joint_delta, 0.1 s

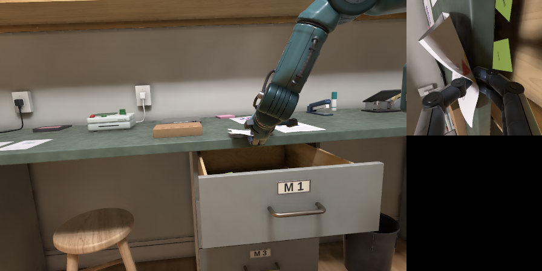R joints 9 -85 75 80 -89 59 -28, 488 328 193, 88 -2 -47, -47 1 -88, 0, tips 0 -8 122, 10 5 122, -10 6 122. Torso joints 656. Camera -228 532 336, 98 -8 -18, -9 -99 -5

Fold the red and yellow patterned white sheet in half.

R503497487509503500495500t500503499i500498499m500498500
